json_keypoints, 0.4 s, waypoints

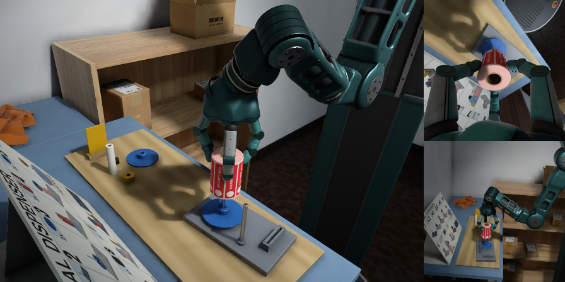R 409 -158 1015, 0 0 -100, -4 100 0, 51, tips 0 -34 152, 29 16 151, -30 17 152. Camera 827 84 1344, -72 -48 -51, -57 82 4
{"arm": {"points": [409.1, -158.7, 1135.1, 410.3, -193.6, 1015.0, 407.7, -122.7, 1015.3], "thumb": [0.0, -34.2, 151.7], "index": [28.5, 16.5, 151.2], "middle": [-29.5, 17.0, 151.6]}}

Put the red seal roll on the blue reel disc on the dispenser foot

{"arm": {"points": [407.4, -159.2, 1091.6, 408.9, -187.0, 971.6, 406.6, -130.8, 971.7], "thumb": [0.0, -13.4, 144.0], "index": [5.5, 2.5, 141.2], "middle": [-5.5, 0.0, 139.6]}}
